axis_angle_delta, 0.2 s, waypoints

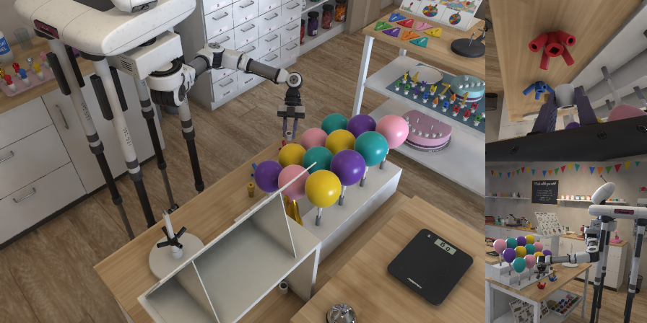R 542 335 877, 31 -60 -74, 90 44 2, 28. Base. Camera 1250 -767 2004, -47 54 -70, 78 63 -5

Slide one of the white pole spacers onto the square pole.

position: -0.1 -5.6 1.7; rotation: 0.09 0.14 -0.99 1.1; gripper: 0.1
base: 0.0 0.0 0.0
